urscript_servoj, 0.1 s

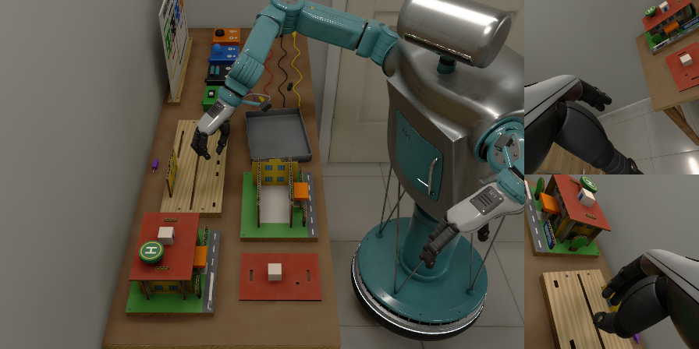R joints 126 42 -106 96 72 -54 49, 670 -179 133, 8 0 -100, 97 24 8, 21, tips 15 29 124, 21 65 126, 4 65 125. L joints 52 92 15 124 99 -99 35, 412 390 292, 0 0 -100, -100 0 0, 96, tips 15 12 123, 21 -106 124, 4 -106 125. Torso joints 130. Base. Camera 915 749 981, -27 -66 -70, -92 38 -1
servoj([2.1925, 0.7263, -1.8574, 1.6779, 1.2494, -0.9468, 0.8577]) # right
rq_move(198) # right
set_thumb([0.015, 0.029, 0.124]) # right
set_index([0.021, 0.065, 0.126]) # right
set_middle([0.004, 0.065, 0.125]) # right
servoj([0.8994, 1.6086, 0.2660, 2.1725, 1.7192, -1.7192, 0.6189]) # left
rq_move(0) # left
set_thumb([0.015, 0.012, 0.123]) # left
set_index([0.021, -0.106, 0.124]) # left
set_middle([0.004, -0.106, 0.125]) # left
set_torso([0.130])
set_base([0.000, 0.000, 0.0000])

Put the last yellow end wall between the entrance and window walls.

servoj([2.1823, 0.6647, -1.8788, 1.5798, 1.1895, -0.9894, 1.0022]) # right
rq_move(197) # right
servoj([0.8992, 1.6031, 0.2646, 2.1736, 1.7151, -1.7217, 0.6194]) # left
set_torso([0.131])
